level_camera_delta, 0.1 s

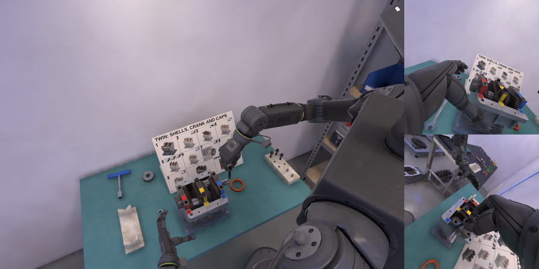R 74 655 467, 1 100 0, -85 1 -52, 2, tips 13 30 104, 13 52 105, 5 38 53, -9 35 47, -18 35 43. L -106 749 302, 51 36 78, 78 19 -59, 81, tips 12 25 95, 18 -104 95, 3 -104 96, -10 -104 93, -24 -101 75. Base. Camera 976, -3 72 70, 100 4 0

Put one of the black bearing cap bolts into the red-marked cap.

R446502472500500501498t501513496i502487496m500500500r500500500l500500500 L500500500t501501499i500500500m500499500l500500501 B500500500
